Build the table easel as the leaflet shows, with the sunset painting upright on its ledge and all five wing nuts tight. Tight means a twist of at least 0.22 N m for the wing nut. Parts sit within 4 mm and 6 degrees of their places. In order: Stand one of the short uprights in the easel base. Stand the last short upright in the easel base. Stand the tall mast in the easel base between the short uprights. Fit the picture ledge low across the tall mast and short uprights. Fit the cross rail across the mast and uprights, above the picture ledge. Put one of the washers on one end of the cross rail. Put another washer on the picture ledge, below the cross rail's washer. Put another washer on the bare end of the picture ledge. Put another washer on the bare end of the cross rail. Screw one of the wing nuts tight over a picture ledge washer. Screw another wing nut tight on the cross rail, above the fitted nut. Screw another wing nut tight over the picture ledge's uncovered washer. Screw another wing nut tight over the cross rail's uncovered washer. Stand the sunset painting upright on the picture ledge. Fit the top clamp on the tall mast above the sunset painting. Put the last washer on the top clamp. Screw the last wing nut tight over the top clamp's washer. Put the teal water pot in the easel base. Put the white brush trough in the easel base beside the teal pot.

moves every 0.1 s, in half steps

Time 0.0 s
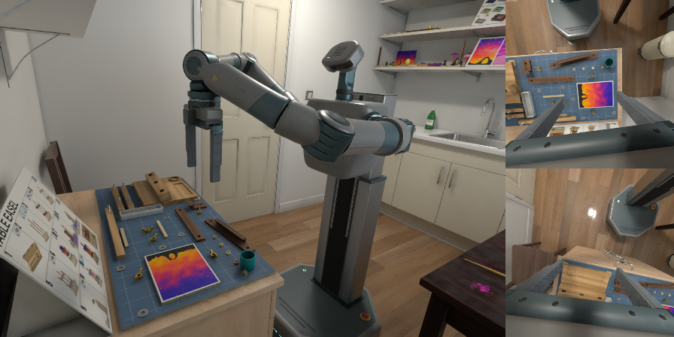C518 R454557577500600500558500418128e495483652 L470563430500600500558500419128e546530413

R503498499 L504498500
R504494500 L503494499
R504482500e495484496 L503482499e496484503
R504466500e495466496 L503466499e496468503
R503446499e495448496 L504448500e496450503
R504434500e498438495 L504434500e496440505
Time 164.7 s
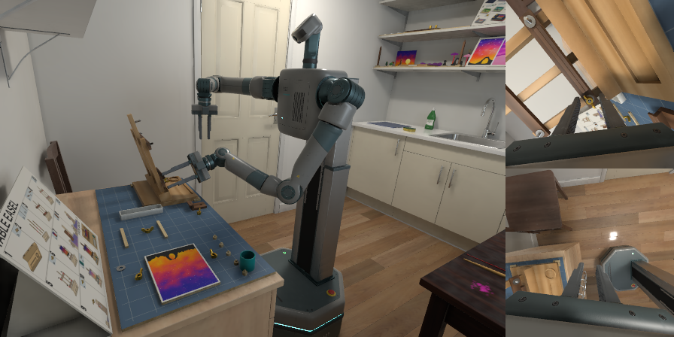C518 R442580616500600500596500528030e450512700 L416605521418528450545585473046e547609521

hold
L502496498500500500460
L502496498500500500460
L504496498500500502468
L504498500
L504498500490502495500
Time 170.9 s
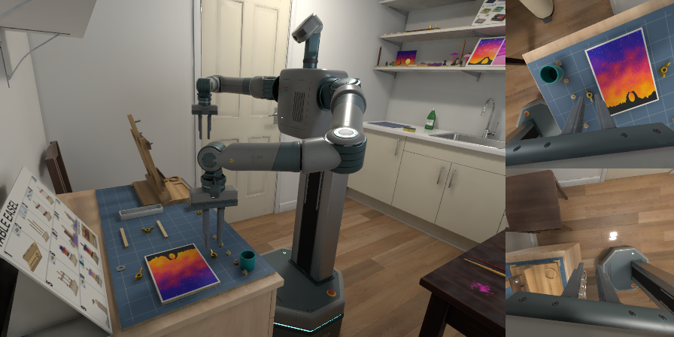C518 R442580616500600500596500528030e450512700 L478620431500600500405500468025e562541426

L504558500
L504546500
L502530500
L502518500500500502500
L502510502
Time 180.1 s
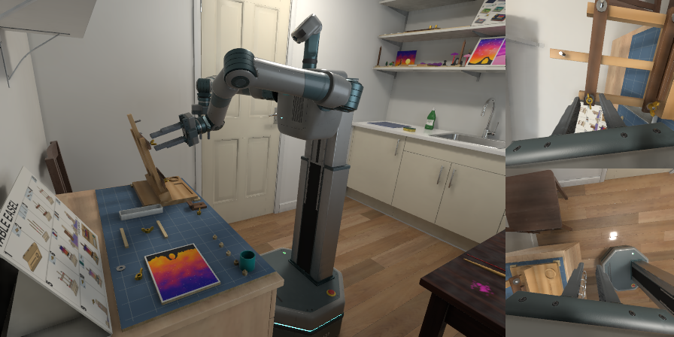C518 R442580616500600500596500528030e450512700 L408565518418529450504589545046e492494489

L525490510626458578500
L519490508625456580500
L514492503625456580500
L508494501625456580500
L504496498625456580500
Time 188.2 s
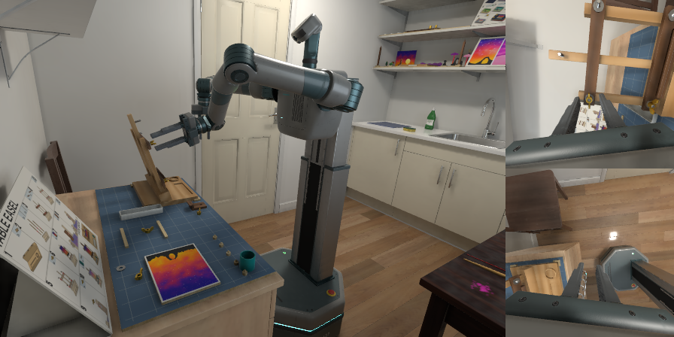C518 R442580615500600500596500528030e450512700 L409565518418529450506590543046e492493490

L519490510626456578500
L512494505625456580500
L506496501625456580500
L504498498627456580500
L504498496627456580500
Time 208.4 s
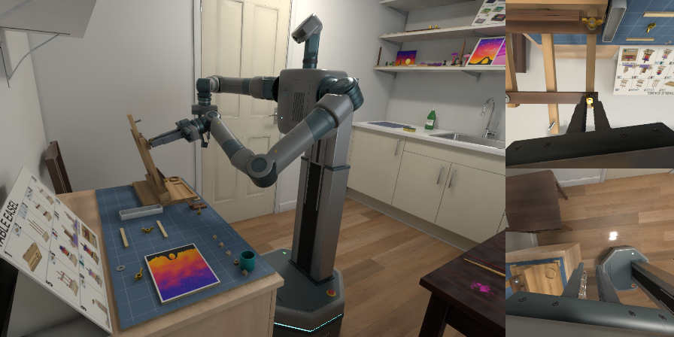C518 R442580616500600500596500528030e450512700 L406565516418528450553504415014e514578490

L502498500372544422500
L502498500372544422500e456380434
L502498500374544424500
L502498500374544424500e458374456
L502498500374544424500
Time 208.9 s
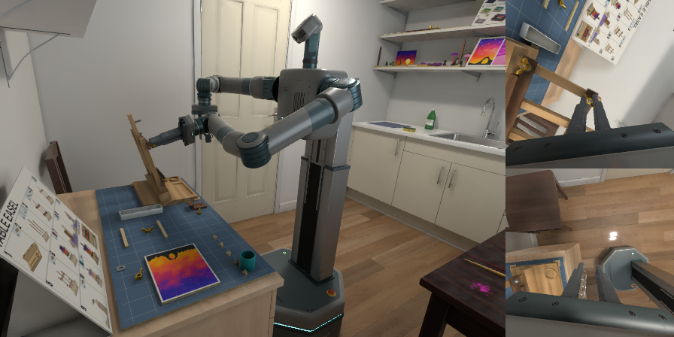C518 R442580616500600500596500528030e450512700 L406566516418528450505417445014e505554477

L502498500374544422500
L502498500374544422500e463366491
L504498500374544422500
L504498502372544422500
L502498500378542427500e470368523
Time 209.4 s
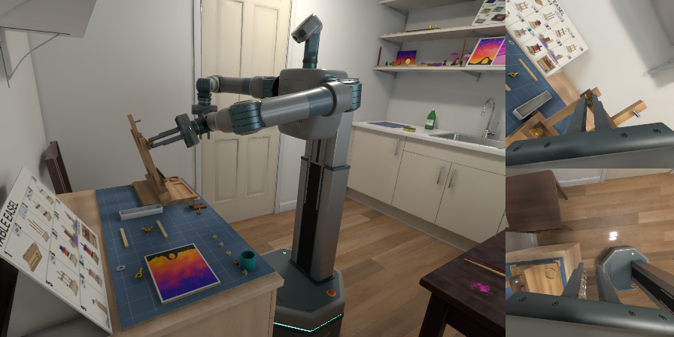C518 R442580616500600500596500528030e450512700 L406565516418528450452419534014e498527475

L502498500409532446500
L502498500449518467500
hold
hold
hold
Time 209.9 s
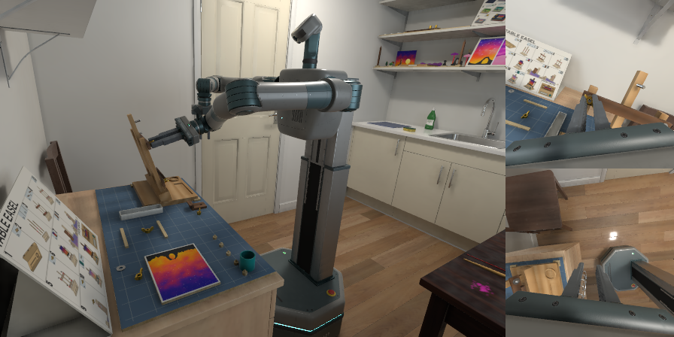C518 R442580616500600500596500528030e450512700 L406566516418528450443453567014e495515478

hold
L504498500498502500514
L504498500498502500511
hold
hold
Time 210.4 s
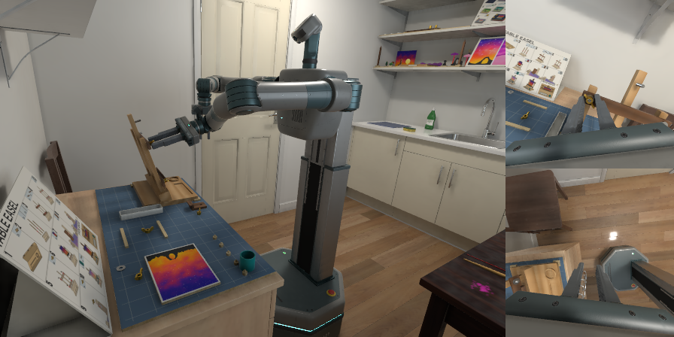C518 R442580616500600500596500528030e450512700 L406566516418528451443453568025e495515478

R503498494500500500503 L510494503
R503498484 L523490510
R506502460500502500500 L541488514505498494500
R506514428500504500500 L560492507513498487500
R509526398500510500500 L581500489528494476500
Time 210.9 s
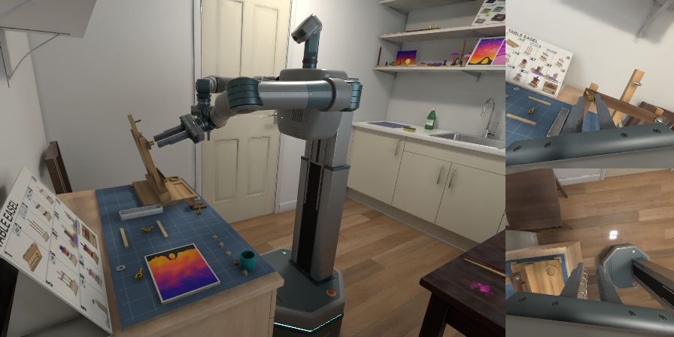C518 R443582609501600500596499527033e446512695 L412564518419533451441453566025e496514477

R511534377500514500500 L610510462549488468500
R512538367500518502500 L636516440564478462500
R514540363500520502500e427522355 L653520428574470460500e592514374
R517538361500522502500e435522352 L659520426574464459505
R516538363498524500500e447522351 L661518426572458458500
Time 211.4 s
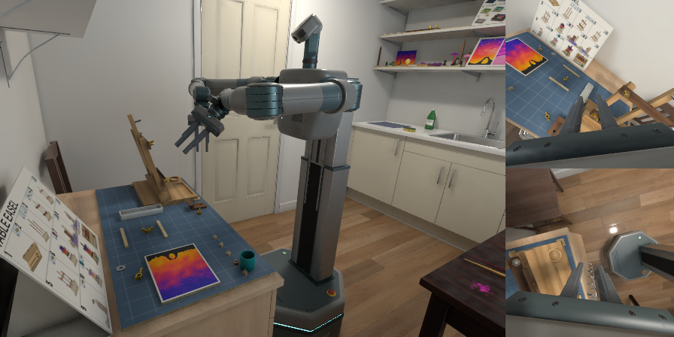C518 R444590582500600501599500514033e430516667 L440568505440571463420449531030e510515455

R516538363498524500500e457528354 L661518426568454458500
R516538363498524500500 L663518426564448458500
R517538361498524502500 L663518426560444457500
R519536361500526502500 L665516427554440457500
R521536361500526502500 L663516426548438458500
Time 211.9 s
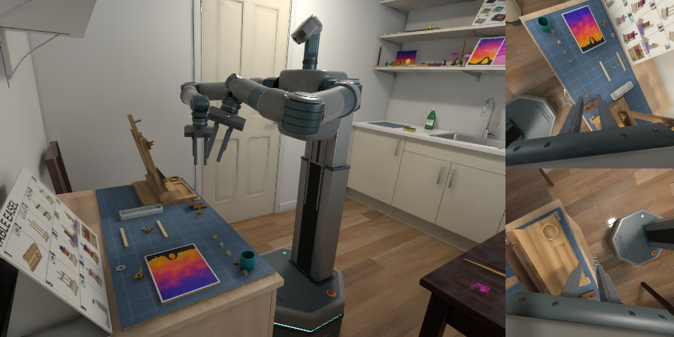C518 R447598554501600501600500496033e423522637 L472572490474595484406472480030e535520434

R521534361498526500500 L663514426540438459500
R521534361498524500500 L661514426533438463500
R520534363498524502500 L659514426525440470500e652504445
R520532363498524502500 L655516424518442480500
R520532363498524502500 L652516423509448489500
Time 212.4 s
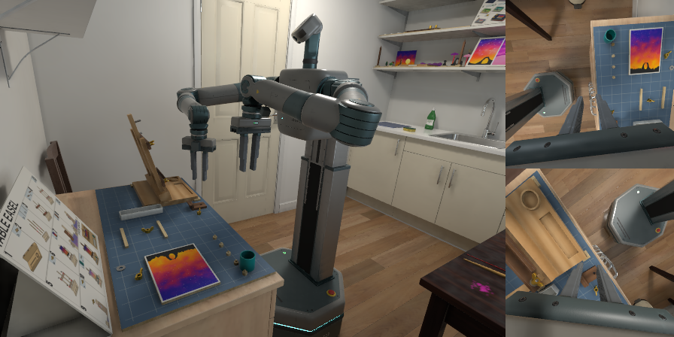C518 R451605525501600501598500478033e425529608 L504575475498600499420498440030e565523422

R520532365498524502500 L650518423505458494500
R520530369498522502500e546522374 L648518423500474496500
R519528383498518502500 L639518424500486498500
R517522405498512502500 L627516429
R512520433 L604512441
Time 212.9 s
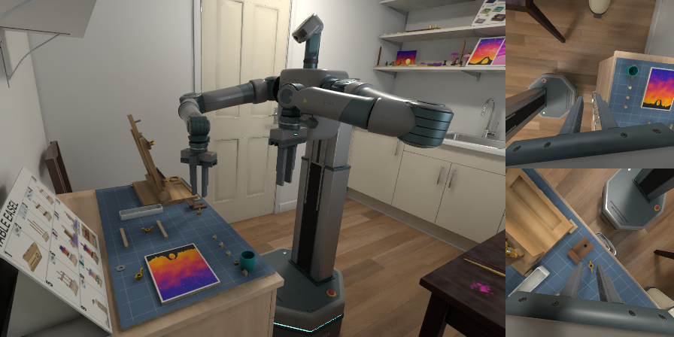C518 R455612500500600501594500466033e434533584 L532579459499600500431500428030e604521419

R505522464 L576508457
R501522486 L547504474
R498516500498500500500 L523500488
hold
R500500502
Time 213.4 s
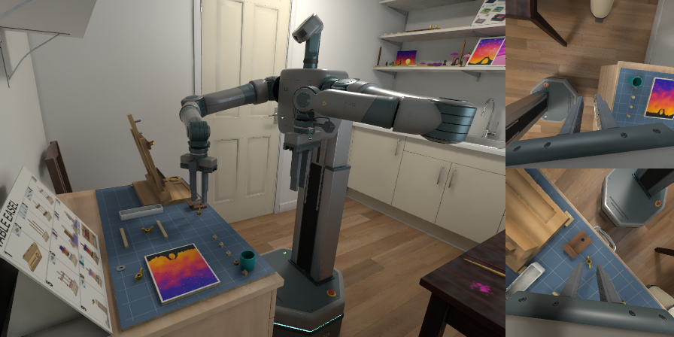C518 R456615497500600500594500465033e436536579 L540580454500600500431500428030e618518421

L502498502
hold
hold
hold
R499498506 L500498504
R497498508 L497498506
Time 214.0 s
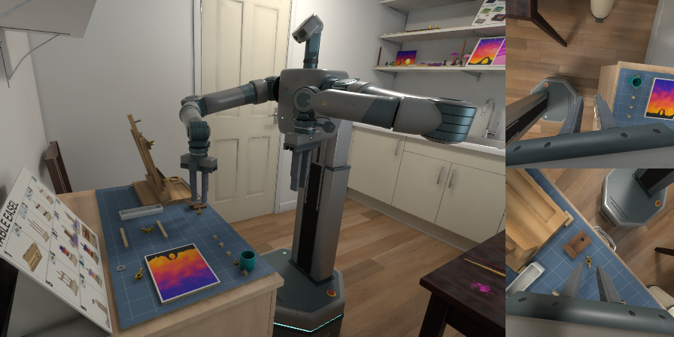C518 R456615497500600500594500465033e436536579 L540580454500600500431500428030e618518421

hold
L499498506
hold
hold
R502500502
R500512504
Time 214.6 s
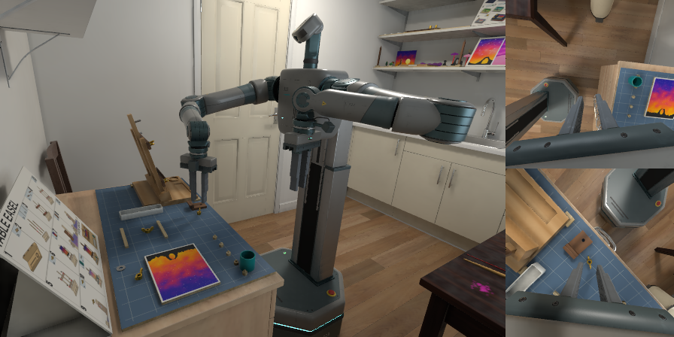C518 R455615498500600500594500465033e436536580 L540580454500600500431500428030e618518421

R500530504500502500500
R500548504
R500558504
R500556504
R500544504
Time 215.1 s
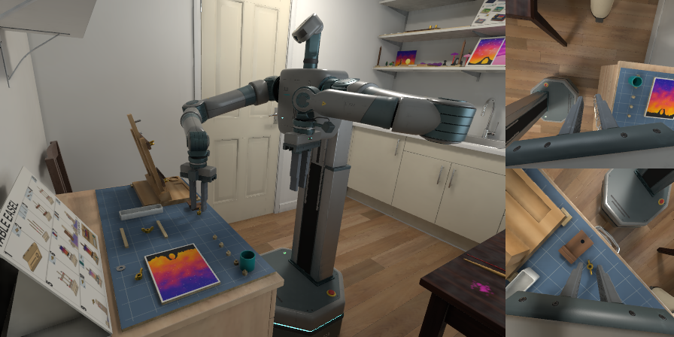C518 R455625498500600500593500464033e438542580 L540580454500600500431500428030e618518421

R502528502
R502518502
Re503500494
R500504502
hold
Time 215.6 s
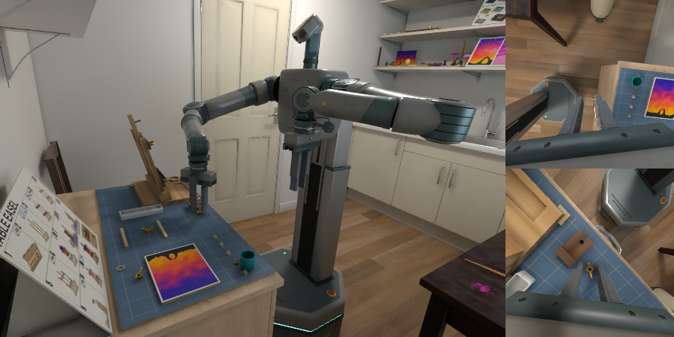C518 R455629498500600500593500464033e439543580 L540580454500600500431500428030e618519421

hold
hold
R502498502500500500467
hold
hold
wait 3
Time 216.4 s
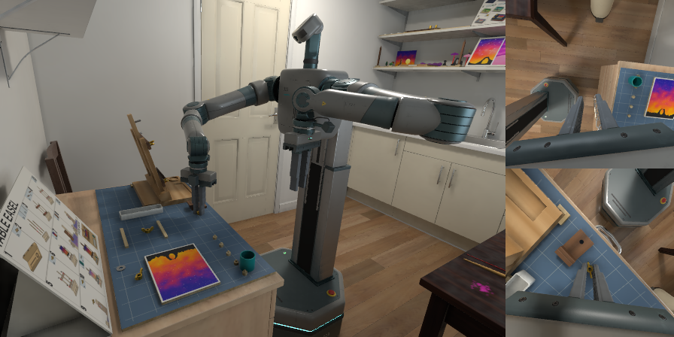C518 R455629498500600500593500464014e439543579 L540580454500600500431500428030e618519421

R500480502
R499460506498498502500
R492432517498490504500
R481416536495478512500
R458410566490462525500
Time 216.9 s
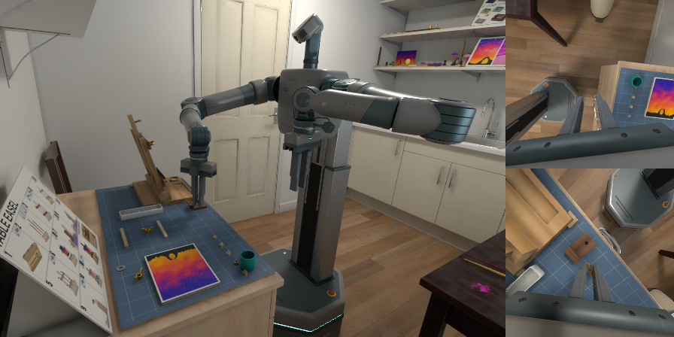C518 R453618501496600498596503471014e436538582 L540581454500600500431500428030e618519421

R439418595482448543500e440428611
R421434617481440557500
R412450629482436565500 L500496504
R406462630486438571500
R404470630489442573500
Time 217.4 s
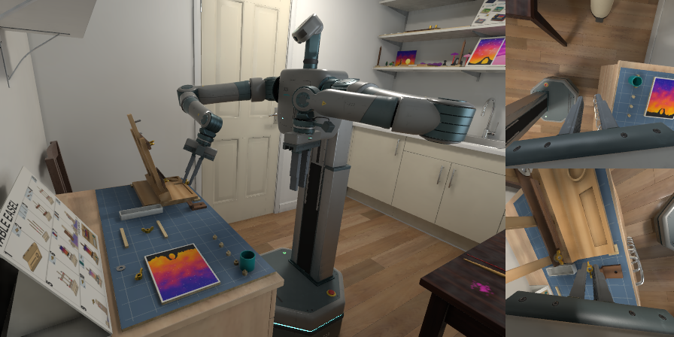C518 R436607524461589477590542509014e424526609 L540580454500600500431500428030e618519421

R404476630493448576500e487486645
R402478630497454578500e497498646
R400480630501460580500e505506645
R400482628503464581500
R400486626503468579500e535550666
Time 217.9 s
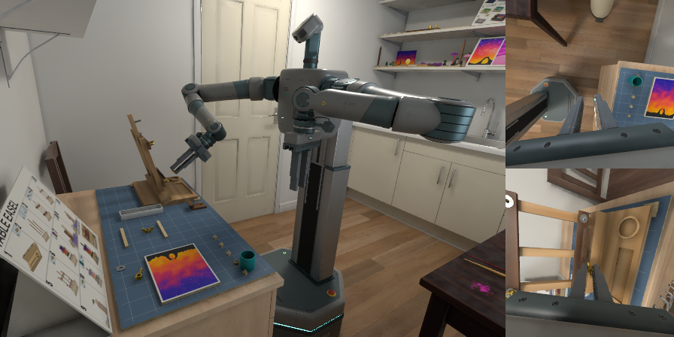C518 R416603550430558459549581532014e424526640 L540580454500600500431500428030e618518421

R403490622503474577500e549564671
R410494612502482566500e556564658
R419494595499488552500e555548627
R438498565499494532500
R455502534
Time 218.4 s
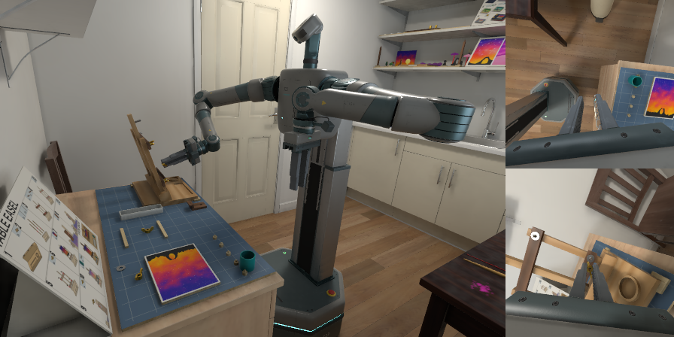C518 R399603569418529451511593536014e433536669 L540580455500600500431500428030e618518421

R475502512
R488500503500500502500
hold
hold
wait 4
R502500498
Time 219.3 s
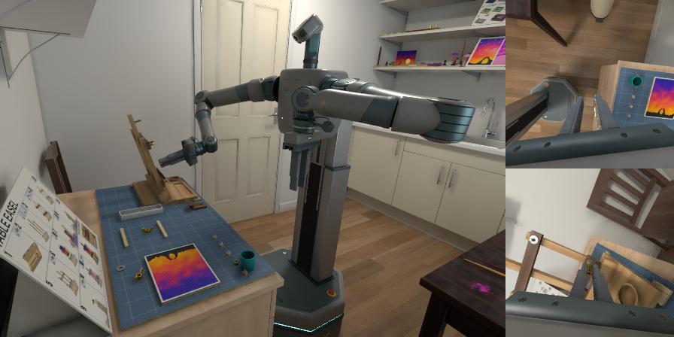C518 R396603570418528451510593536014e434536671 L540580454500600500431500428030e618518421

hold
R502500498
hold
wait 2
R496498500
R492498497
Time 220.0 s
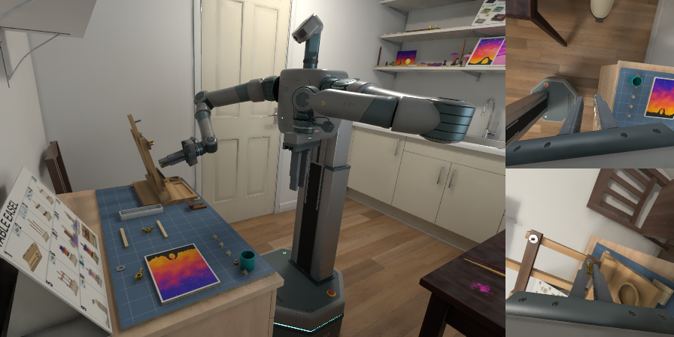C518 R396603570418528451510593536014e434536671 L540580454500600500431500428030e618518421

R484498495
R483502490
R485502493
R489502493
R494500497
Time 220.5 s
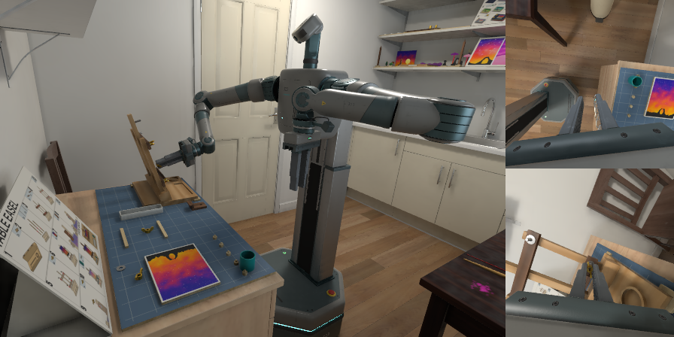C518 R393604568418528451510593536014e433537669 L540580454500600500431500428030e618518421

hold
hold
R500498502
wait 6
R498500502
R496500500
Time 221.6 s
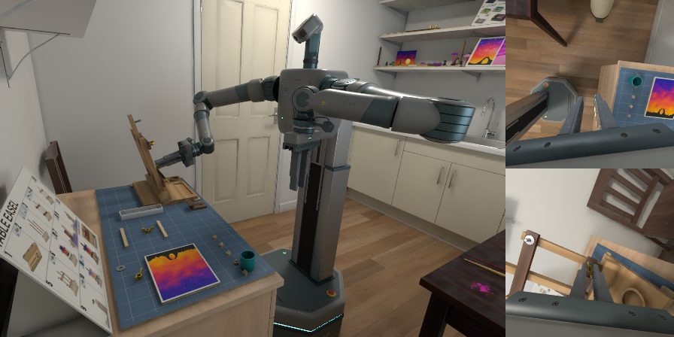C518 R392604568418528451510593536014e433537669 L540580454500600500431500428030e618518421

R492502497
R490502495
R489502493
R490502495
hold
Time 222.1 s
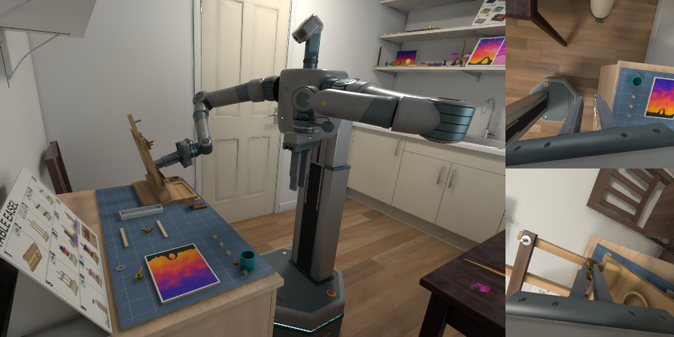C518 R390605566418528451510593536014e433537668 L540580454500600500431500428030e618518421

R498500500
hold
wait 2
R500498502464512479500e505510507
R500500502426524455500
R502500502393536436500e524540526
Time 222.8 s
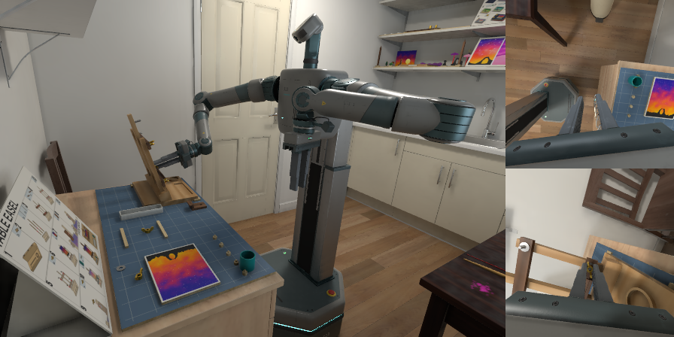C518 R390605566418528451520596521014e434538669 L540580454500600500431500428030e618519421

R502500502384540431500
R502500502382540429500e526540526
R504500502382540429500
R504500502382540427500e524534522
R504500502382540427500
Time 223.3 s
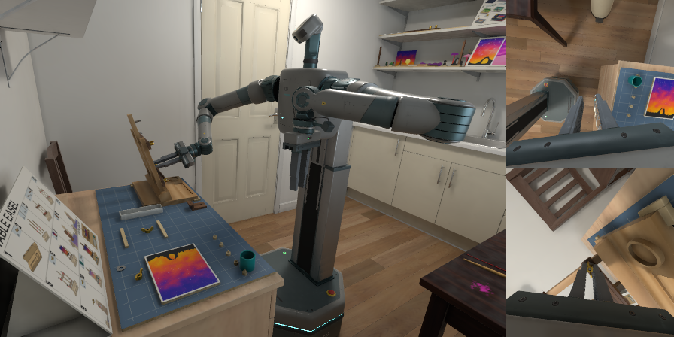C518 R390605566417528451555557439014e439547675 L540580454500600500431500428030e618518421

R504500502382540427500e526536520
R504500502380540427500
R504500502380540427500e527536516
R502500500380540429500
R502498500382540429500
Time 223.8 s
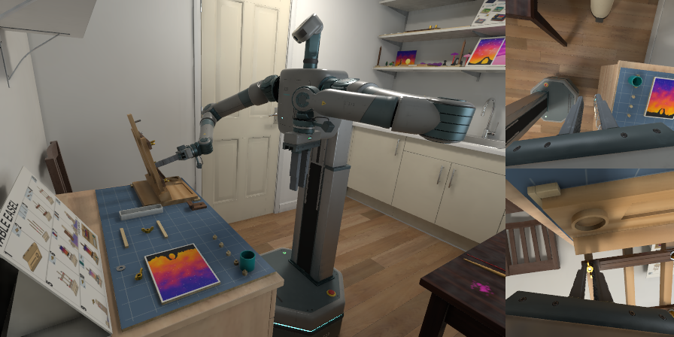C518 R390605566418528450539463415014e445555679 L540580454500600500431500428030e618518421

R502498500386538431500e529538513
R502498500403532441500
R502498500426524455500
R504498500443518465500
R504498500450516471500
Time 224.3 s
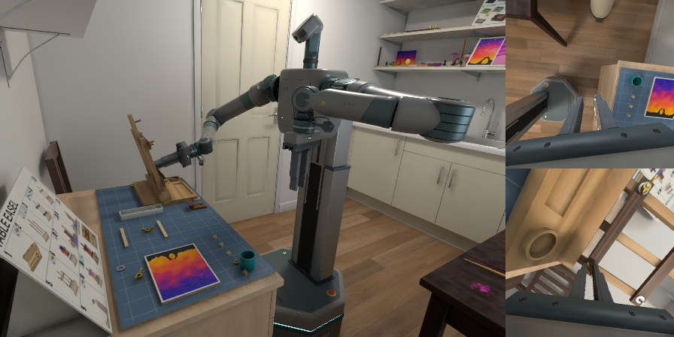C518 R390605566418528450498411454014e450561681 L540580454500600500431500428030e618518421

R504498500454516472500e534542507
R504498500468512479500
R504498500481506488500e526532504
hold
hold
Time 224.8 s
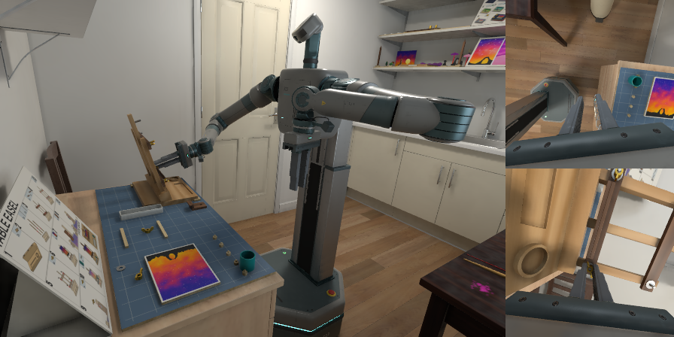C518 R390605566418528450483405475014e456567682 L540580454500600500431500428030e618518421

hold
hold
R502498500500500500532
hold
hold
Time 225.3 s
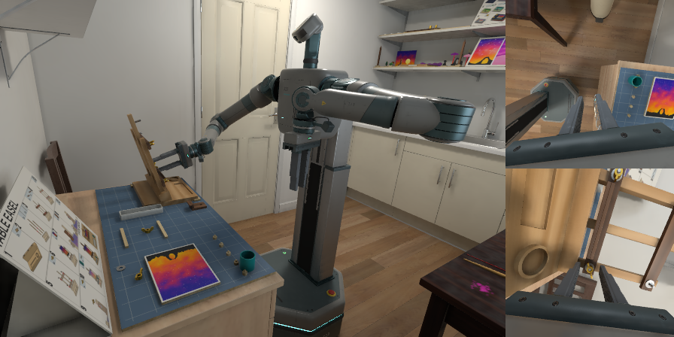C518 R390605566418528450483405475046e456568682 L540580454500600500431500428030e618518421

hold
R504496504519494512500
R509496509557480535500
R515492513593468557500e472458503
R521492516616462571500e466448503
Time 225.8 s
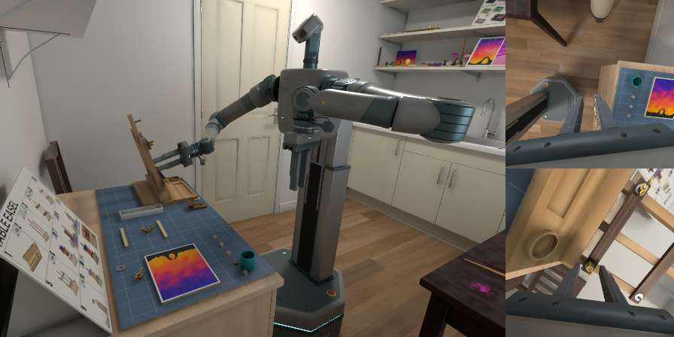C518 R392604567418528450506417445046e454565683 L540580454500600500431500428030e618518421

R523490516624458575500e466446501
R521492512626458576500e468450497
R513494509626458576500e468454493
R507496507626458576500e469460487
R504498504628458576500e469462483
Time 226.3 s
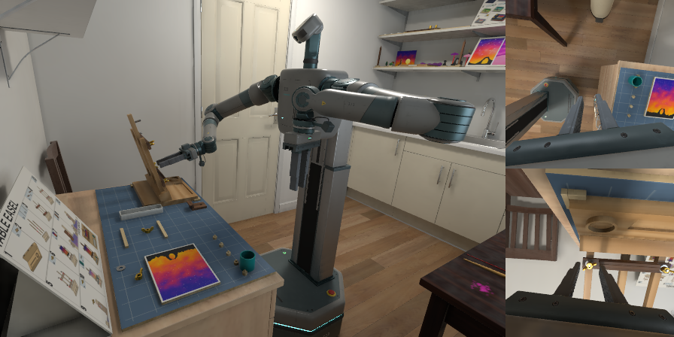C518 R395603569418528450553503415046e447555682 L540580454500600500431500428030e618519421

R502498502628458576500
R502498500628458576500e470462479
R500498500626456578500
R500498502626456578500e470460477
R500498502626458578500
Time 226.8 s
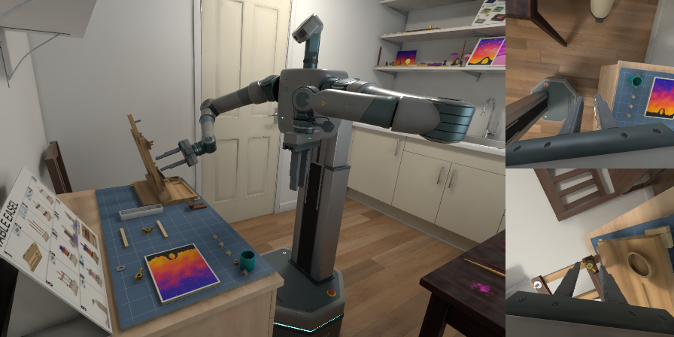C518 R395603569418527450544587476046e442547679 L540580454500600500431500428030e618518421

R502498502628458578500
R502498500628458576500e470460471
R502498502628458576500
R500498500626458576500e469456465
R502498502626458578500
